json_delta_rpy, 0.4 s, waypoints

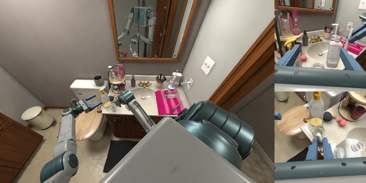R 595 -275 254, 71 1 -71, 15 -98 14, 11. L 705 -157 255, 3 -100 -5, -100 -3 0, 94. Camera 115 -57 846, 52 -48 -70, -67 -74 0

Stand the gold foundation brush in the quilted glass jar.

{"right": {"position": {"x": 72.4, "y": 6.2, "z": -3.8}, "rotation": {"roll": 6.1, "pitch": -3.2, "yaw": -6.3}, "grip": 0.08}, "left": {"position": {"x": 0.5, "y": 0.3, "z": -0.3}}}
